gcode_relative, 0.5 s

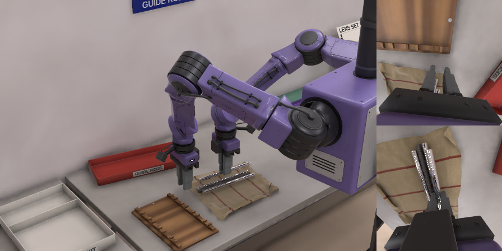R 473 50 840, -1 0 -100, 97 -24 -1, 12. L 503 205 846, 0 0 -100, 97 -24 0, 22. Base. Camera -566 1211 1815, 64 -61 -46, -70 -71 -2

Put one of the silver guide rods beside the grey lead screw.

T1 G91 G1 X-10.8 Y12.4 Z-9.5 A0.0 B0.0 C0.0 S6.6
